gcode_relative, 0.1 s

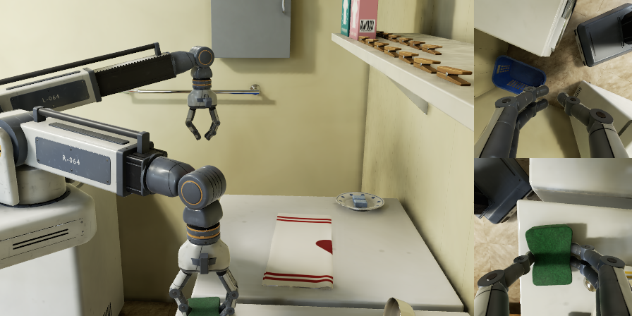R 200 -582 31, 0 0 -100, 80 -60 0, 48, tips 0 -34 146, 12 31 147, -12 31 147. L 648 15 183, 0 0 -100, -91 42 0, 13, tips 0 15 145, 12 -14 146, -12 -14 146. Camera -296 -1256 575, 62 73 -28, 76 -65 -1

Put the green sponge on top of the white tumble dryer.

T1 G91 G1 X0.0 Y0.0 Z0.0 A0.0 B0.0 C0.0 S56.3
T1 M100 (thumb) 0.0 -6.0 1.0
T1 M100 (index) 0.0 7.2 0.0
T1 M100 (middle) 0.0 7.0 0.0
T2 G91 G1 X0.0 Y0.0 Z0.0 A0.0 B0.0 C0.0 S12.9
